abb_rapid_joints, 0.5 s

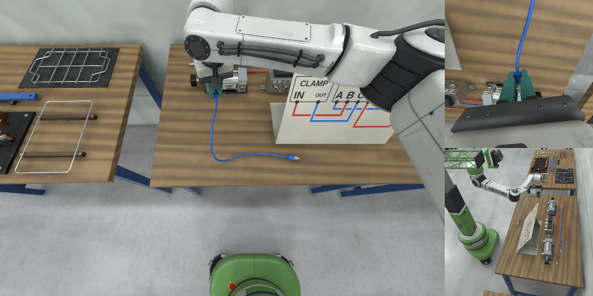R joints 19 77 -93 97 77 -89 62, 851 218 1017, 0 1 -100, -28 96 1, 14. Torso joints 539. Base. Head 0 69. Camera 498 195 1433, 36 0 -93, 0 -100 0
MoveAbsJ [19.3,77.1,-92.6,96.8,76.9,-88.7,61.9], vmax, fine, tool0;
g_MoveTo 13.6;
Set_torso [538.7];
Set_base [0.0,0.0,0.0];
Set_head [0.0,68.8];

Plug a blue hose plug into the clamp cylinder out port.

MoveAbsJ [25.1,72.8,-96.3,92.4,72.3,-84.2,63.5], vmax, fine, tool0;
g_MoveTo 0.4;
Set_base [-0.1,0.1,0.0];
